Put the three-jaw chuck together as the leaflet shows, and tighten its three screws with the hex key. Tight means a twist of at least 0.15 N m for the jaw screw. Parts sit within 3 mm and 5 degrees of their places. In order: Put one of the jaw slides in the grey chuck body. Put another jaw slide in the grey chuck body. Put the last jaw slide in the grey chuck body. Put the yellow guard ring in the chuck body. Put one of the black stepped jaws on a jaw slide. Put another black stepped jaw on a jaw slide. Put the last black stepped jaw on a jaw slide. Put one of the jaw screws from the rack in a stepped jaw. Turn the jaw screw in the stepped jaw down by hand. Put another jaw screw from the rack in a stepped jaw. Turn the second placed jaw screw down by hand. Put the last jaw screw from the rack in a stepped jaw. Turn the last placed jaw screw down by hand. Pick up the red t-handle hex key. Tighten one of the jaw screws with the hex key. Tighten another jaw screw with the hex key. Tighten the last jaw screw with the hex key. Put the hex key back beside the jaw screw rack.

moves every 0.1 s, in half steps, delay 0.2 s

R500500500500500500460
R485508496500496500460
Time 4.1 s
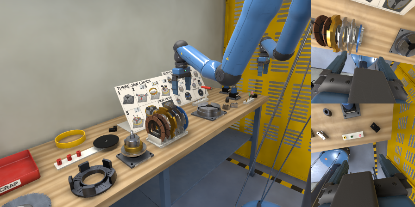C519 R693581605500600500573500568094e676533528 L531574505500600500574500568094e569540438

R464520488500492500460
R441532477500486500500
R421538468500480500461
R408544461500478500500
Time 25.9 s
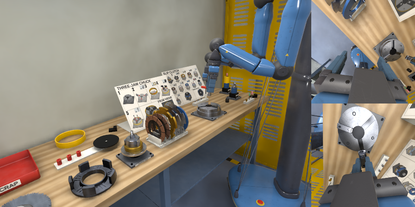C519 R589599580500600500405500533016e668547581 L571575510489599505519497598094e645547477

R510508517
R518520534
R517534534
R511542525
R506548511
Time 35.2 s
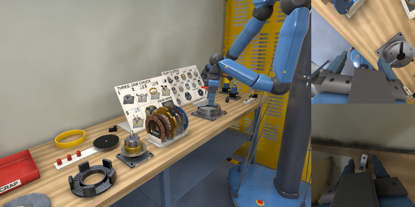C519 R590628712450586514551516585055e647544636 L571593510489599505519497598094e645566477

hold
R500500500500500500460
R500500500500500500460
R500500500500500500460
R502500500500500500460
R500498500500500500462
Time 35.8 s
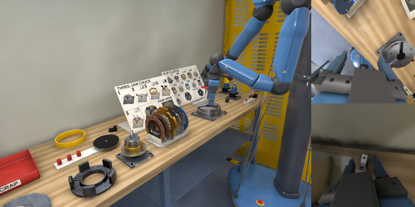C519 R590628712450586514551516585038e647544636 L571593510489599505519497598094e645566477

R500500500
hold
hold
hold
hold
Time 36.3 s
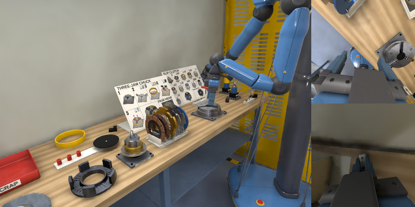C519 R590628712450585514551515585016e647544636 L571593510489599505519497598094e645566477

R500496500e500494502 L500496500
R500484500e500482502 L500482500e500482500
R500466500e500468500 L500466500e500468500
R500450500e501462496 L500454498e498460500
R502442500e503466492 L500448498e496458502
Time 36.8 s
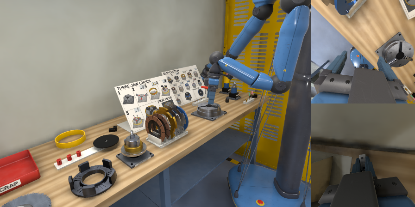C519 R590626712450586514551516585016e647542636 L571590510489599505519497598094e645564477

R502448498e503464494 L500454498e498460500
R500456498e502460498 L500458500e500460500
R500462500e500458502 L500462500e502460500
R500470502e497454508 L500472500e506460497
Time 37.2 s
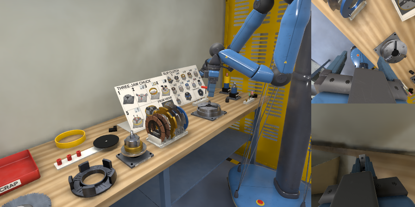C519 R590615712450586514551515585016e647534635 L571580510489599505519497598094e644555478

Re497466508 L502488500e506476497
hold
hold
hold
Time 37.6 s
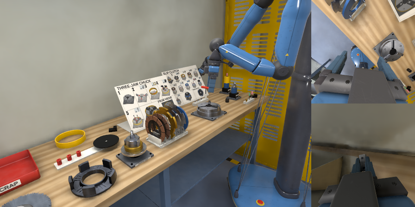C519 R590610712450586514551516585016e647525637 L571575510489599505519497598094e645547477

hold
R506472497500502500500
R513444494502506500500
R517422492502510500500
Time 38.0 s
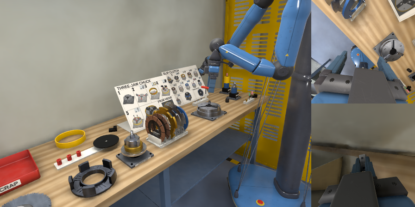C519 R590610712450586514551516585016e647525637 L571575510489599505519497598094e645547477

R517406490502510500500
R520400485502512500500
R530404480502512498500
R545416476502514498500
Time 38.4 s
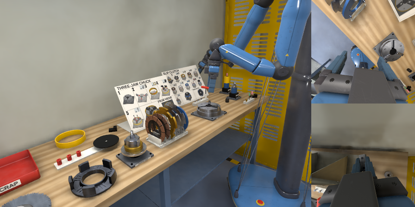C519 R594591710452586519557513581016e651534626 L571575510489599505519497598094e645547477

R561430472502514500500
R576452464502514500500
R585472459502514498500
R589488454502512498500
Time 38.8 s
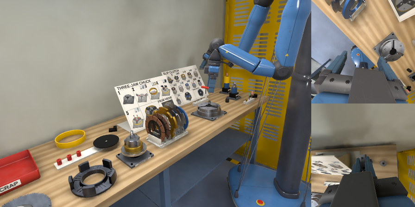C519 R606574704456586526566511574016e657540616 L571575510489599505519497598094e645547477

R591494452502512498500
R591498454502512498500
R589502454500510498500
R591504454500512498500
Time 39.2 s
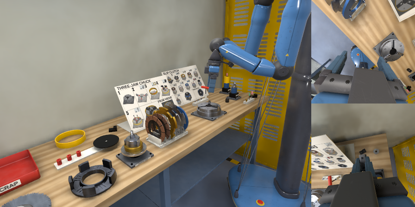C519 R626571694460586532573509568016e664545603 L571575510489599505519497598094e645547477

R593504452502512498500
R593504452502512498500
R593506454502512498500
R591508454502512498500
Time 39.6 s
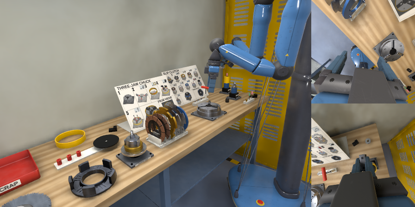C519 R648572683465586536580507560016e669547586 L571575510489599505519497598094e645547477

R589514452501512496500
R579536458501514496500
R568560465501516496500
R546562478500512498500
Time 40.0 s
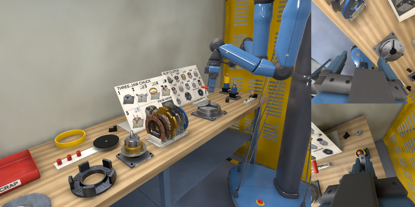C519 R665575674469586540584505553016e668547577 L571575510489599505519497598094e645547477

R521534491
R506510499500502498500
hold
hold
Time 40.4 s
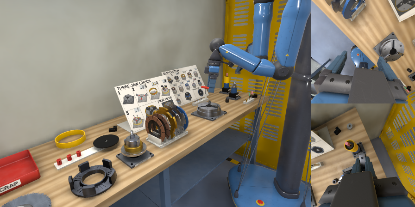C519 R673584670473587542588504547016e666547570 L571575510489599505519497598094e645547477

hold
R491478489478500487500
R479456479458500473500
R452456470458502473500
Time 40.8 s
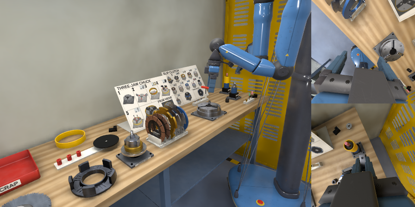C519 R673585669475588540588504547016e666547570 L571575510489599505519497598094e645547477

R423470464467502480500
R406484458480502488500
R397494455492504497500
R395504449496504499500
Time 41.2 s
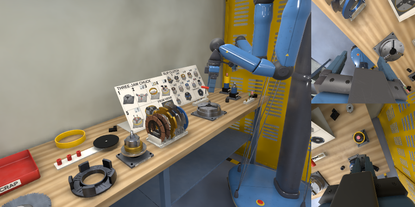C519 R661577663493599515589500546016e669548579 L571575510489599505519497598094e645547477

R396510447496502499500
R402514444494502501500
R409520439494502501500
R422526427494502499500
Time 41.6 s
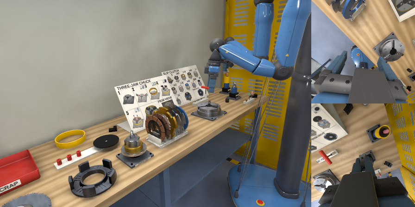C519 R635578650496599511590499543016e672547577 L571575509489599505519497598094e645547477

R434530414492502499500
R442530407492500499500
R443530404492500499500
R448538408498500500500
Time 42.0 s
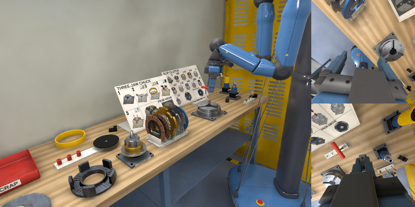C519 R620585633498600506591499542016e676547574 L571575510489599505519497598094e645547477

R456550413506500503500
R468568425517500510500
R480584440528500517500
R488594455537500519500
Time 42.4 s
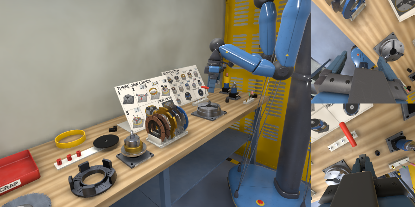C519 R611594616497599510591499541016e682546574 L571575510489599505519497598094e645547477

R492596467539498519500
R492588471535498518500
R494578471526498515500
R497562480515498510500 L498500500
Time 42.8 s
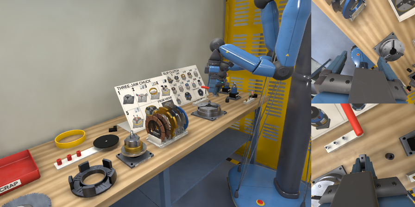C519 R608617606483590540591499541016e695544581 L571575510489599505519497598094e645547477

R501544492
R502522498
R502504500500500500500
hold
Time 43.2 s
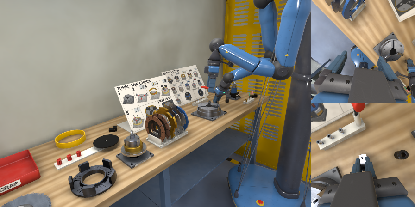C519 R607627604479586545591500542016e693544584 L571575510489599505519497598094e645547477

hold
R500500500
R500502498
R500504498
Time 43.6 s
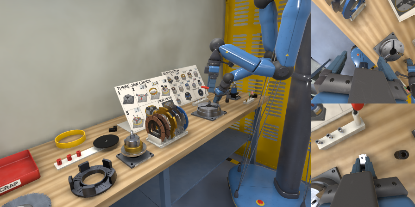C519 R608627604479586545591500542016e693544583 L571575510489599505519497598094e645547477

R500506498
R500506498
R499504496
R500498500
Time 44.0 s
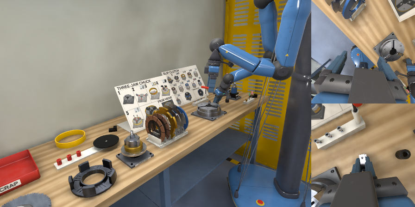C519 R607629604479586546591500542016e692545583 L571575510489599505519497598094e645547477

hold
hold
hold
hold
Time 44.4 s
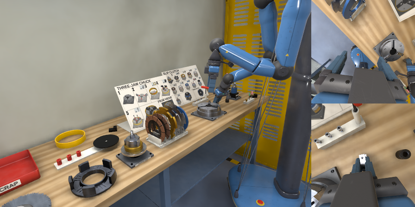C519 R607629604479586545591500542016e692545583 L571575510489599505519497598094e645547477

hold
R502500500500500500539
hold
hold
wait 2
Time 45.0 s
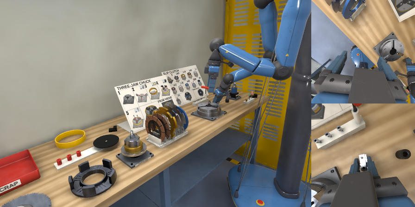C519 R607629604479586545591500542033e692545583 L571575510489599505519497598094e645547477

hold
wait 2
R500480498
R500460498498500498500
R502448498481500490500
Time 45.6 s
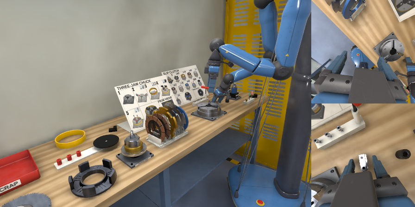C519 R607629604479586545591500542055e692545584 L571575510489599505519497598094e645547477

R502446498461502483500
R501454496451502476500
R501466494446500475500
R498486496457498481500
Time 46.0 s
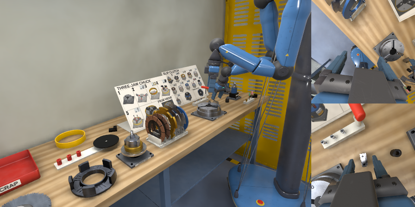C519 R608618603485593532591500541055e694544580 L571575510489599505519497598094e645547477

R498506498474498489500
R500508500489500493500
hold
R502500500
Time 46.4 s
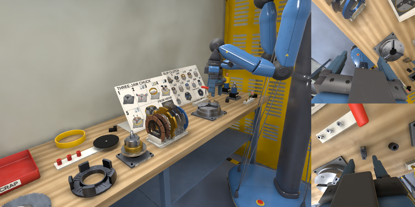C519 R608615602498600502591501542055e684546577 L571575510489599505519497598094e645547477

R502500500500500500500
hold
hold
R498518500500502500489
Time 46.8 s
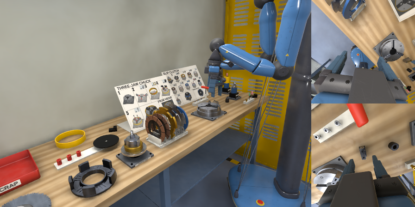C519 R608615602500600500591500542055e683546577 L571575510489599505519497598094e645547477

R500536502
R500540502
R500538502
R502532500
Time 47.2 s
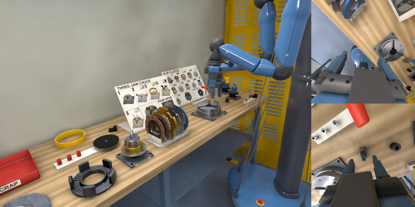C519 R608619602500600500591500541055e682546577 L571575510489599505519497598094e645547477

R502522498
R500512498
hold
hold
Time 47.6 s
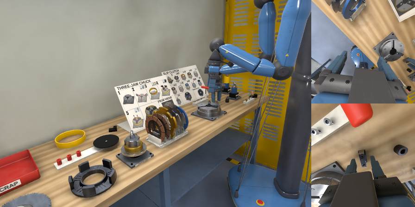C519 R608627602500600500591500541044e681547577 L571575510489599505519497598094e645547477

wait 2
R500500500500500500460
R500500500500500500460
R500500500500500500460
hold
R500498500500500500460
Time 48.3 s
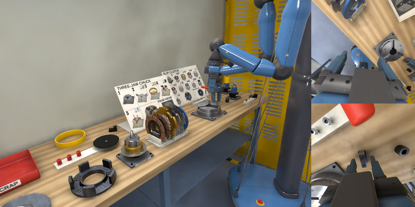C519 R608627602500600500591500541044e681547577 L571575510489599505519497598094e645547477

hold
hold
hold
hold
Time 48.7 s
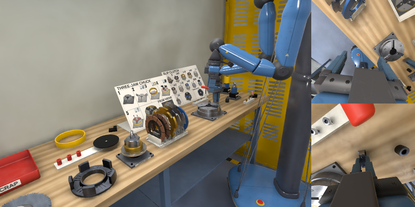C519 R608627602500600500591500541016e681547577 L571575510489599505519497598094e645547477

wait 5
R498472500
R494444497500496500500
R475428479500478500500
R454422460500458500500
R443422447500446500500
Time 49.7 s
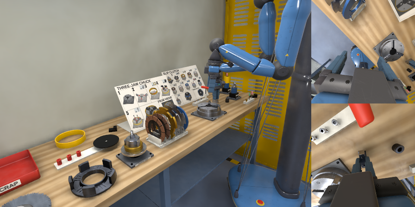C519 R607619601500600500590500544016e682547577 L571575510489599505519497598094e645547477

R438430439498440498500
R427444433498438498500
R416458426500438500500
R415476420500438500500
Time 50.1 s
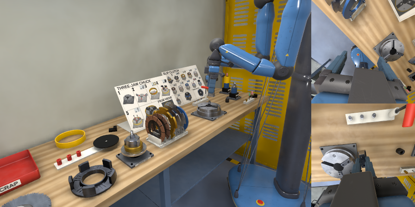C519 R594603589500600500564500577016e675547581 L571575510489599505519497598094e645547477

R415490418498438500500
R413500420498440500500
R414506424498442500500
R423510433500448502500
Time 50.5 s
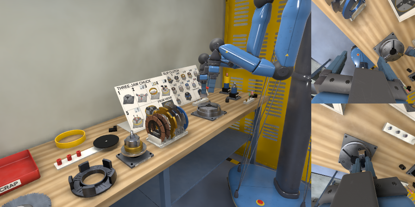C519 R575599572500600500522500598016e657547580 L571575510489599505519497598094e645547477

R438514443500456502500
R461520461498470500500
R479522480498484500500
R493514493
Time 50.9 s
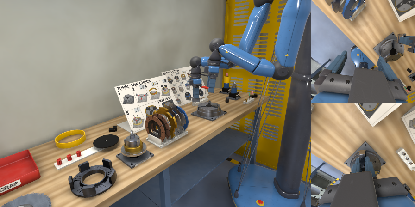C519 R559602558500600500485500599016e639542575 L571575510489599505519497598094e645547477

hold
hold
hold
hold
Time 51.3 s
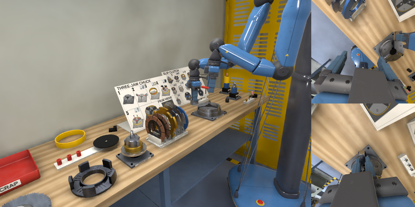C519 R558605557500600500481500598016e636541574 L571575510489599505519497598094e645547477

hold
hold
R500522498
R497546494
R497548494
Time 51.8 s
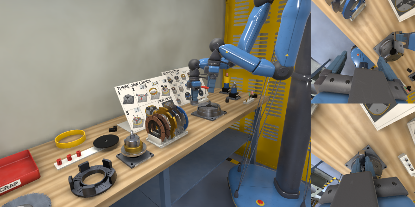C519 R558605557500600500481500598016e636541574 L571575510489599505519497598094e645547477

R499540496
R506526499
R512512502
R519502504
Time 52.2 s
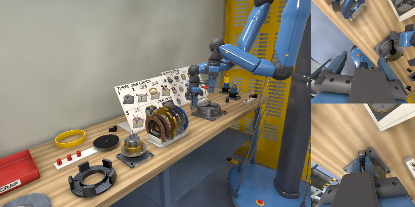C519 R558616556500600500481500598016e634540573 L571575510489599505519497598094e645547477

R527498507
R535500508
R543500507
R541498507
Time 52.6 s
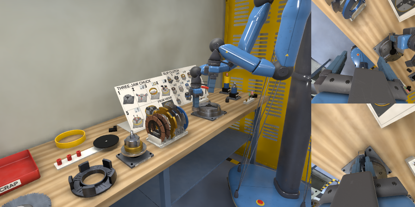C519 R561617557500600500481500598016e638542574 L571575510489599505519497598094e645547477

R535498508500498500500
R527500507
R519498506
R510498503
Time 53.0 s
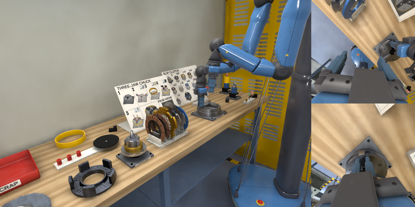C519 R570617558500600500480500598016e647545576 L571575510489599505519497598094e645547477

hold
hold
hold
R504500501500500500515
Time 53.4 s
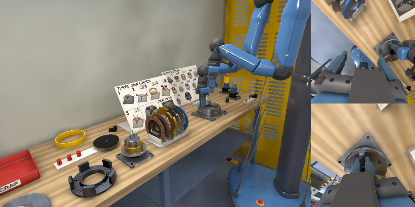C519 R572617559499600500480500598016e649545577 L571575510489599505519497598094e645547477

R504500501502500498514
hold
hold
R504500501500502500500
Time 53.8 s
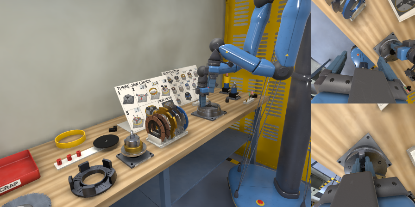C519 R572617559500600500480500598016e649545577 L571575510489599505519497598094e645547477

hold
R500500500
hold
hold
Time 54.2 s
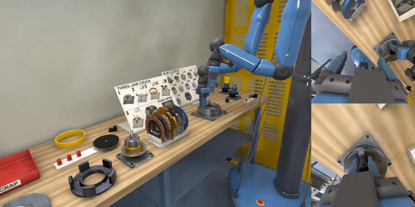C519 R572617559499600500481500598030e649545577 L571575510489599505519497598094e645547477

hold
hold
R502482500
R504462501500498500500
